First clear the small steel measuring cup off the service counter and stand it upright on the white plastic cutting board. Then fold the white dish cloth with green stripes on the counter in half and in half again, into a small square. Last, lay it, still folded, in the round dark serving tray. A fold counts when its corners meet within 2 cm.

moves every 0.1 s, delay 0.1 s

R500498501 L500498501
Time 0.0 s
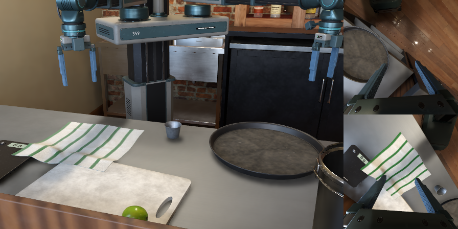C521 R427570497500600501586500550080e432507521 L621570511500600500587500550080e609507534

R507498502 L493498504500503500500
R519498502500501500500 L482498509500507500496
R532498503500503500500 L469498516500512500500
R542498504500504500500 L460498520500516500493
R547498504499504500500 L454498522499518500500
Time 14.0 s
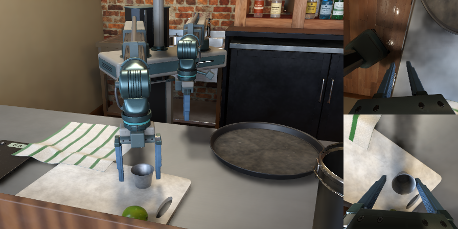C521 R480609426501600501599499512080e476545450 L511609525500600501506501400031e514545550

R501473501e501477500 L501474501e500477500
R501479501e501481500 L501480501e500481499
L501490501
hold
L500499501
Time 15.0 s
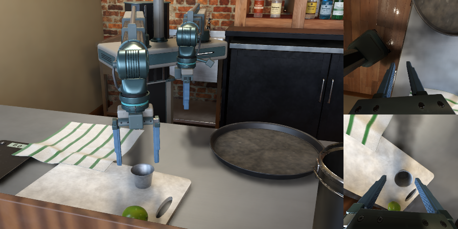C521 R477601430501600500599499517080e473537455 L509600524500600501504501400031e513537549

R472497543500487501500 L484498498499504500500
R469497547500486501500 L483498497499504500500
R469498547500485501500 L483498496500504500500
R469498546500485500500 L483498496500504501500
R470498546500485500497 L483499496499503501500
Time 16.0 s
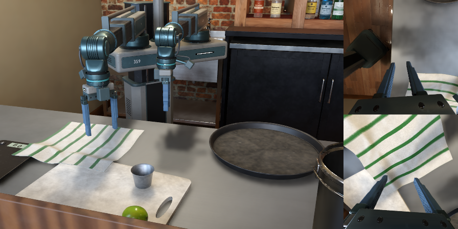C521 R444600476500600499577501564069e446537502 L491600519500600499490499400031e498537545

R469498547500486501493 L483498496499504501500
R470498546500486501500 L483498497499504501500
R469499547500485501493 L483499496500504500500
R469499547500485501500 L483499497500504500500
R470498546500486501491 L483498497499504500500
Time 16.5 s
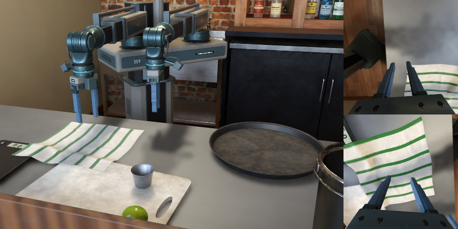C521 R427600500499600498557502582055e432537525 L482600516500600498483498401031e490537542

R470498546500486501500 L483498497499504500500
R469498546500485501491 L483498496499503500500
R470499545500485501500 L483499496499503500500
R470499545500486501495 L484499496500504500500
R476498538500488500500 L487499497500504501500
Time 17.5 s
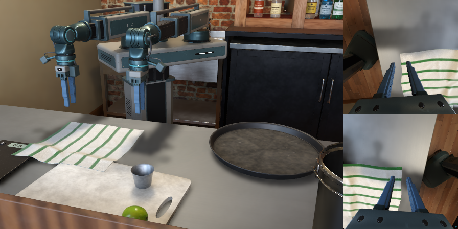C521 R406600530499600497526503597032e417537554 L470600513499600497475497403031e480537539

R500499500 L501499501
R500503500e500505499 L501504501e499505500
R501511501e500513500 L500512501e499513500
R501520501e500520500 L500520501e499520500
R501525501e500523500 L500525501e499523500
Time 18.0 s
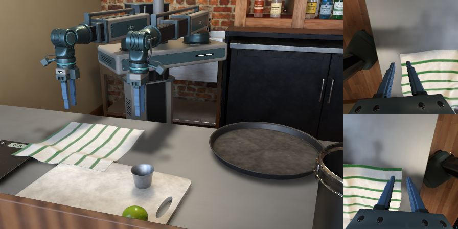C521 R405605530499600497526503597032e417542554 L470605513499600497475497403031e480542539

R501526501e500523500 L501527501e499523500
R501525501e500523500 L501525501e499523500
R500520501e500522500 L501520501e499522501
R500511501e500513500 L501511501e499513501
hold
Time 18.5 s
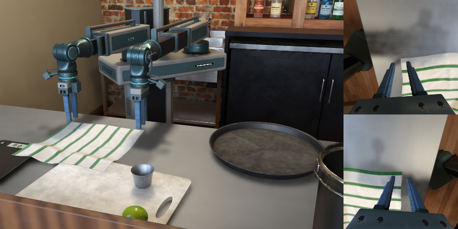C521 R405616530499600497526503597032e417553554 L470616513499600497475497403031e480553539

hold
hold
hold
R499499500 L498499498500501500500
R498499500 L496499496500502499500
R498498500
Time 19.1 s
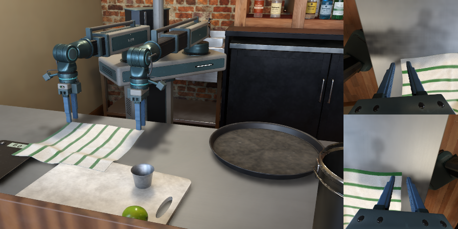C521 R405616530499600497526503597032e416553554 L470616513499600497474497403031e479553538

L499498500
R500498501 L501498501
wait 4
L501499501
hold
hold
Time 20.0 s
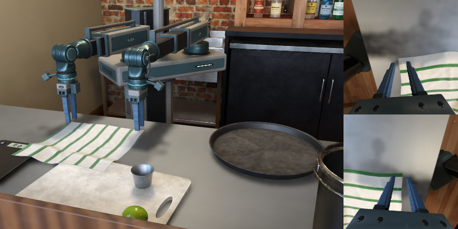C521 R405616530499600497526503597032e416553554 L469616512500600497473497404031e479553537

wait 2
R501499501 L501499501
R501500501 L501500501
R501501501 L501501501
R500502501 L500502501
R500502501 L500503501
R500503501 L500503501
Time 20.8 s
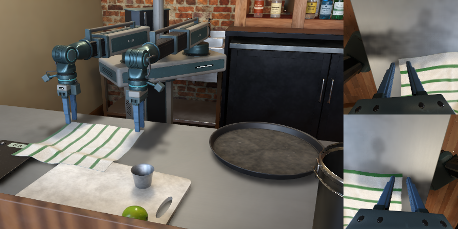C521 R405617530499600497526503597032e416554554 L469617512500600497473497404031e479554537

R501503501 L501503501
R501503501 L501503501
R501503501 L501503501
R500498500e500499501 L500499500e500499500
hold
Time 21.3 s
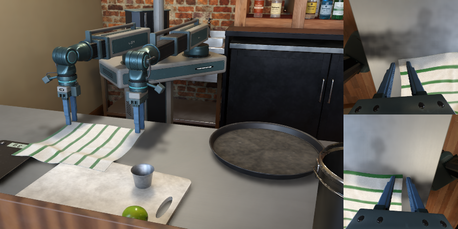C521 R405618530499600497526503597031e416556553 L469618512500600497473497404031e479556537

R500498499500500500500
hold
hold
R500498498500500500492 L500499499500500500493
R500498497500500500484 L500499498500500500485
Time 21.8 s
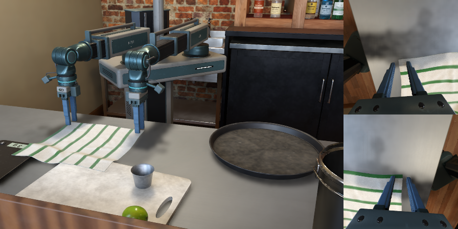C521 R404618529499600498526503597032e416555553 L469618512500600497473497404031e479555537

R499499496 L499499497
R499499496500500500477 L499499496500500500478
R499499497 L499499496
R500499498 L500499497500500500492
R500499497500500500495 L500499497
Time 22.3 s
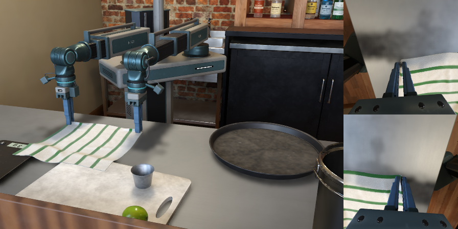C521 R404618527499600497526503597007e415555551 L469618510500600497473497404005e478555535

R499499496 L500499497500500500495
L500499498
R500499498 L500499499
hold
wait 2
R501499503500500496500 L501499503502500504500
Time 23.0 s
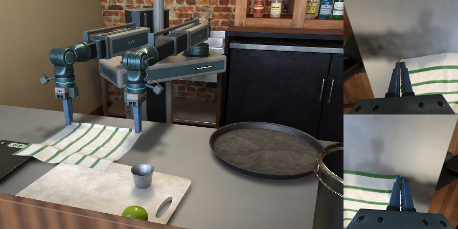C521 R404618526499600497526503597003e415555550 L468618509500600497473497404002e478555534

R502498507500500491500 L502498507504500508500
R504497512500501487500 L504497513505500512500
R505495517500501484500 L506495518506500515500
R507493521500500484500 L507493522506500515500
R508491524500500485500 L508491524506500514500
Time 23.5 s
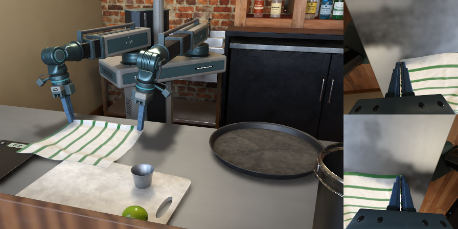C521 R405617532521598497526497596003e406555555 L470617515479598505474499404002e491555537

R508491526500500487500 L508491525505500512500
R507491526499501489500 L508491525503500510500
R507493525499501492500 L508493525502500508500
R507494524500500494500 L508493524502500506500
R506495520500500496500 L507495520502500504500
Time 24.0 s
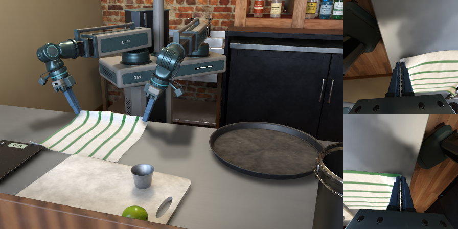C521 R409613545539592496526493596003e401555567 L474613528463592510474500404002e503555547

R504496515500500497500 L505496514501500502500
R502498509 L503498508500500501500
hold
hold
hold
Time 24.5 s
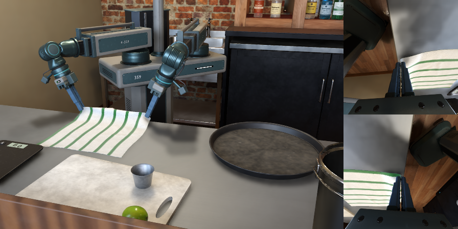C521 R410613549541591496526492596003e401555570 L475613532461591511474500404002e505555550

hold
R500499501
hold
R500498500499500500500 L501501500496499499500
R500497499497500499500 L500503499492498497500
R499496498495501498500 L500503499487498496500
R498495497493501497500 L500502497484497495500
R498494496492500497500 L500500495482497495500
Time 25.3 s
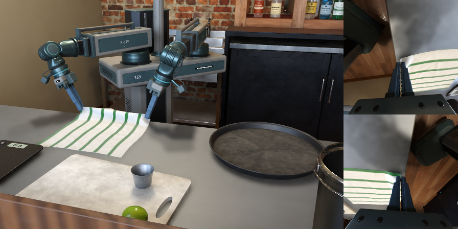C521 R410612548543590491527496596003e399555572 L474614531465594498476489404002e502555559

R498493495491499497500 L499498494482496495500
R498492493491499497500 L500495493482496495500
R498491492490499497500 L499491492481496495500
R497490491489499497500 L499487491481497496500
R497489490488499497500 L498485490481497497500
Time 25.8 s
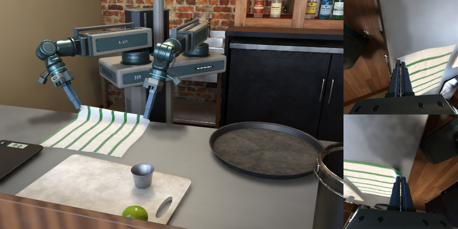C521 R409609544549584478525511596003e396555575 L473612527475590466479460411002e497555574

R496487488487499498500 L498482488481497498500
R496486487486499498500 L498479486481497498500
R495483485484498498500 L497476485481497499500
R495480483482498498500 L497474483481497500500
R495479483481498499500 L497474483483498501500
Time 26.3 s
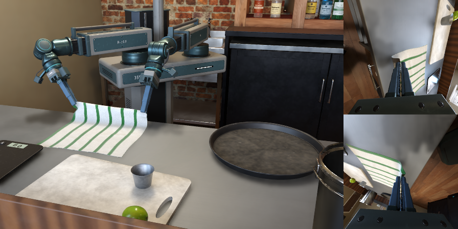C521 R407602537554574459524533591003e392555578 L471603520480575437481434427002e493555583

R495478483481498500500 L497474484485499502500
R495478484481498501500 L497476485486499503500
R495477485481499502500 L497477484488499503500
R495477484481499504500 L497478483489500503500
R495478481482500505500 L497479481490500503500
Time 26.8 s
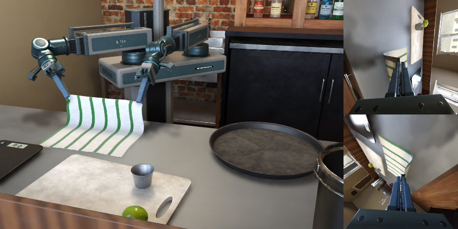C521 R404591528555557439520562576003e390555581 L469591511479556420485417446002e492555584

R493484475485503508500 L496485475493500503500
R492493471489506510500 L494493470
R492504471497509511500 L494505470503499499500
R492514473504512511500 L495515473508499498500
R493519476508514510500 L495520476511500497500
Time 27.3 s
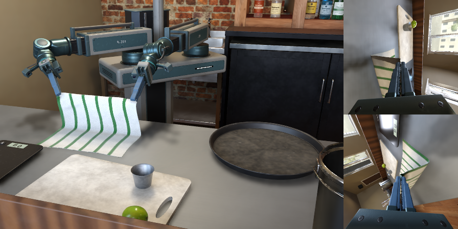C521 R401589514541553426515576563003e395555576 L465588498478552418487415449002e489555571

R494520478510514510500 L496522477513500497500
R494521477511513510500 L495523477514499497500
R493521477512512510500 L495522477514499496500
R493520476513511509500 L495522477514500496500
R494519478513510509500 L495520478514500496500
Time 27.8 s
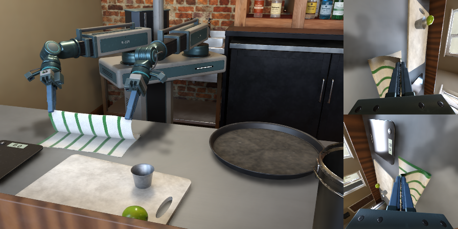C521 R397601501513572432518566573003e405555562 L462600485482571432483430431002e483555549

R495518480514509509500 L495519480514500496500
R495516481514508509500 L495517481514499496500
R496512485512506507500 L496513485512499497500
R497508490509505505500 L498508490508500498500
R498504496506503503500 L499503496505500499500
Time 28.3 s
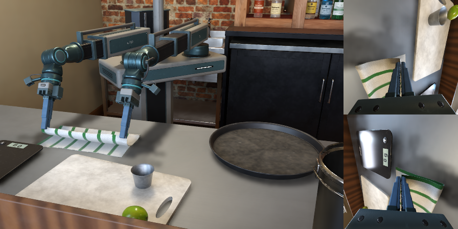C521 R395609491493586449520551583003e411555544 L460609475486586450480449417002e478555529

L500500500502500499500
R500498501
hold
hold
R499500498501500500500 L500500497501500499500
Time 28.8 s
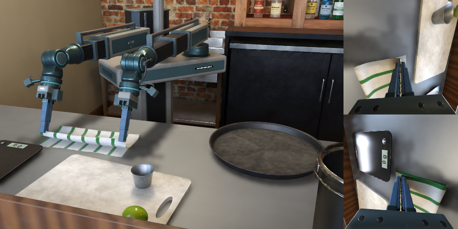C521 R394610490491587452521549585003e411555542 L460610474487587453479451415002e477555528

R498501494503500500500 L498502494503500499500
R497504490505500500500 L497504490505500498500
R497505488507501500528 L497504488506499498528
R497504490506501500500 L497503489505499498500
R498502493504500500500 L498502492504500498500
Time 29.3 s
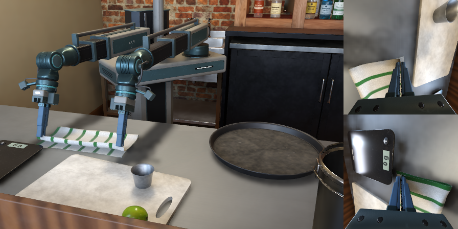C521 R393613485491591460522541589003e409555532 L458613469490591460478459412006e474555518

R499500497502500500500 L498500497
L499499500501500500500
hold
R501498501500500500500 L501498501
hold
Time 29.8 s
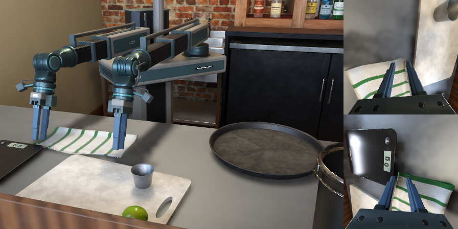C521 R392613484491592462522539589031e409555530 L458613468491592462478461411030e473555516

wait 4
R500498502
R500498503
hold
hold
hold
R501498501500500500516 L500496502498497500500
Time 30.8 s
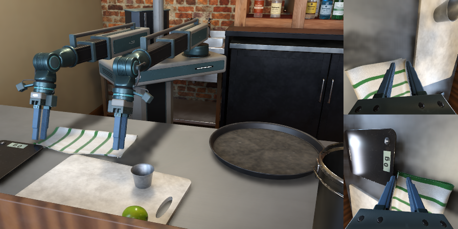C521 R392613484491592462522539589031e409555530 L458613468491592462478461411030e473555516

R501498500 L501494503495494501500
R500497500499500500500 L501491504493491502500
R499497499 L501490504492489502503
R498497495 L501489504492488502500
R498497490499500500500 L501490504493487503505
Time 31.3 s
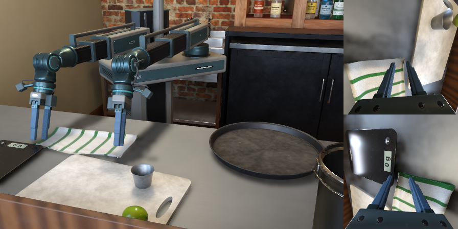C521 R392613483491592461522540589047e408555530 L458610469496587450494450413030e471555524

R497498486500500500500 L501491505494487504500
R496499485501500500500 L501493506496487505506
R496500486502500500500 L501495505497487505500
R498499489 L502496504498486504500
R499495495497501501500 L502497505499485503500
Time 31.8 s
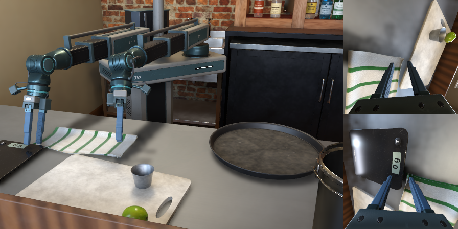C521 R390614475491592463522538590047e406555521 L458608471502583444519445419036e468555529

R499490501492501503500 L501498505500485503504
R497485506488500504500 L501498506500486502500
R494481509485499503496 L502498505500485502500
R489485514488497497500 L502499505500485502500
R485491518492495490491 L501499505501485501503
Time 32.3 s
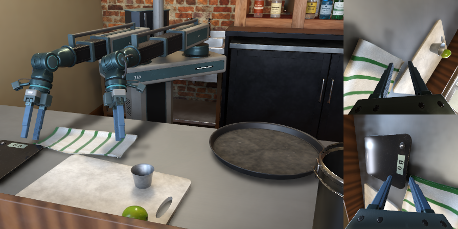C521 R388608478490583446520555581042e405555534 L459608473514583446542446427040e462555530

R483496518497493486500 L501499505501485501500
R485499517501492485495 L501499505500485502500
R486499517503492485500 L502499505500486503500
R486498518504492484496 L502499505500486503503
R485498519506493484500 L501498505499485502500
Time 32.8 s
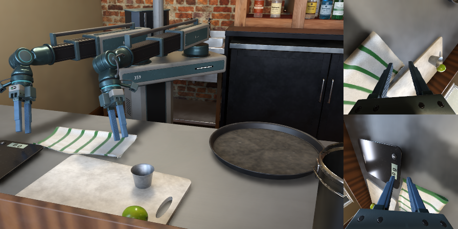C521 R379608487520583447523548584029e382555539 L460608475524584451562448441046e456555528

R483498520508494485497 L501498505499485502500
R482498521510495486500 L501498505499486502500
R482499522511496487497 L502498505499486502503
R482499522514497489500 L502498505498485502500
R484500520515498491500 L502498505498485502500
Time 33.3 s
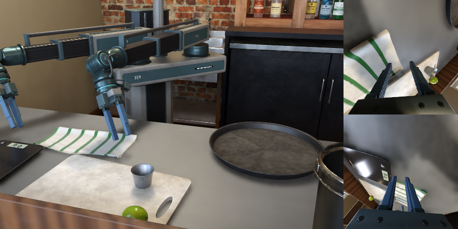C521 R369608497544583465525525593023e360555536 L460608477534584457577449461049e452555527

R485501519517499492500 L502498505498485502500
R485500518517500494500 L501498504498486502503
R488500514514500496500 L501498504499489501500
R492499511510500498497 L501498503499492501500
R497498506505500499500 L501498502499495501500
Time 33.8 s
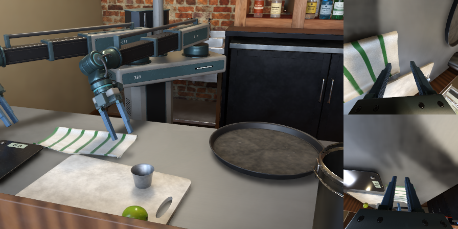C521 R362609505552585488526498597023e348555530 L460608479540584463585450481052e448555525

L501498502500498500500
hold
hold
R500498501500500500500
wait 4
L500503500502499503500
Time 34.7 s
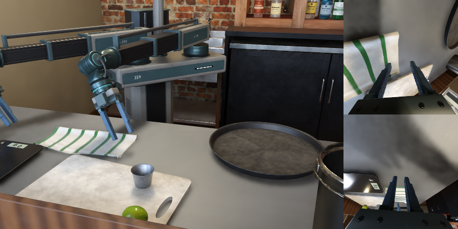C521 R362609505552585489526496596020e348555529 L460608479541584464585450482052e448555524

L501507500505498507500
L501511500507498510500
L501513501509498512500
L501512501510498513500
L501511501510498513500
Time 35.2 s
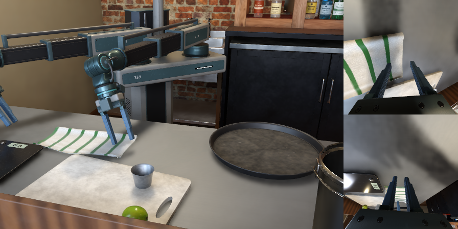C521 R362609505552585489526497596020e348555529 L460614479526594477593469480052e456555517

L501508501510498513500
L500506501511498513500
L500506501511499512500
L500504501511500511500
L500502501508500508500
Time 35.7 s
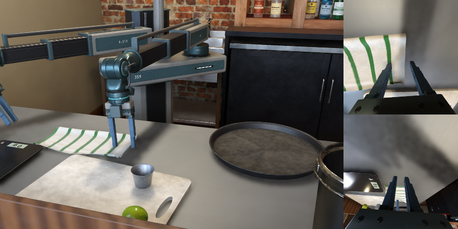C521 R362608506552585489526497596020e347555529 L461618479501600495598498480051e469555506

R501500499 L500500500506500504500
hold
L500499500
L500499500499501500500
hold
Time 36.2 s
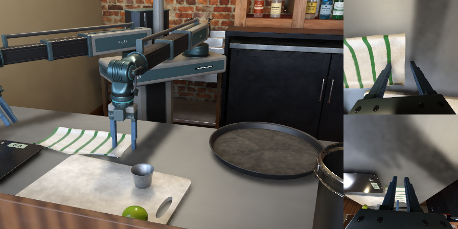C521 R362609505552585489526497596020e348555529 L460618479497600501598503480052e471555503

hold
L497499501500500500487
L494499501500500500474
R500498501 L492499502
L490499502499500500460
L492499502499500500500
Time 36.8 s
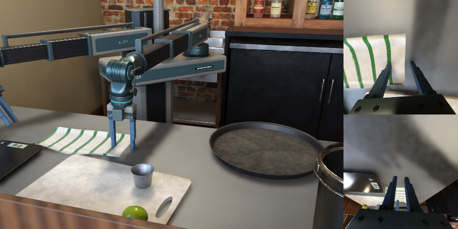C521 R362609505552585489526497596020e347555529 L458618480497600501598503480037e469555503

L495499502500500500490
L495499502500500499492
L494499502500500499493
L495499502500501499493
L497499501500500500490
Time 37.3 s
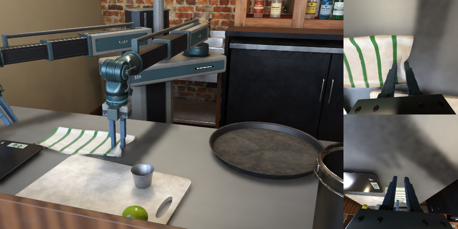C521 R362609505552585489526497596020e348555529 L455618480497600501598503480020e467555503

L499499501499500500490
L501499501499500499494
L501499501500500499494
L500499500500500499495
L500499500
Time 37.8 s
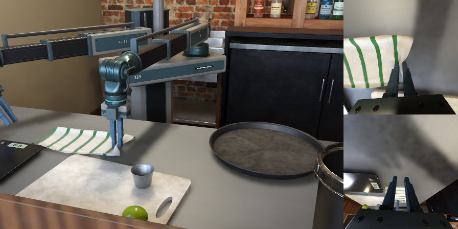C521 R362609505552585489526497596020e347555529 L455618480497600501598503480008e466555504

hold
hold
L499499500501500504500
L498498501502500508500
L497496501503500512500
L496493502504501515500
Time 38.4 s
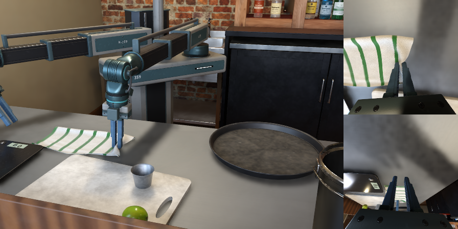C521 R362609505552585489526497596020e347555529 L454618480490599503597511480007e471555503

L496491502504500516500
L497488503504500516500
L497486503504500516500
L497484502504501516490
L498485502504500513500
